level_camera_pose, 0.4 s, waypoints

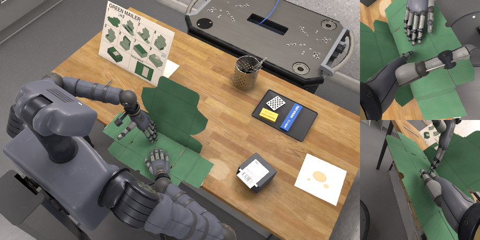R -99 1344 605, -3 98 20, -18 -20 96, 30, tips 55 104 74, 26 143 97, 4 154 101, -17 143 96, -40 123 85. L -209 1274 786, -41 89 19, -82 -45 35, 96, tips 122 -2 32, 27 -143 97, 5 -154 100, -18 -145 97, -38 -123 85. Base. Camera 2063, 0 83 55, 100 0 0
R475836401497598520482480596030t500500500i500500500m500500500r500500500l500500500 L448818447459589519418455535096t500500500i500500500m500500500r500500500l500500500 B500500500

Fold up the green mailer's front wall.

R468830390499599514493486599019i500500499m498479518r500500503l500501500 L447821447457588519419453536096t500502499m497504506l500501501
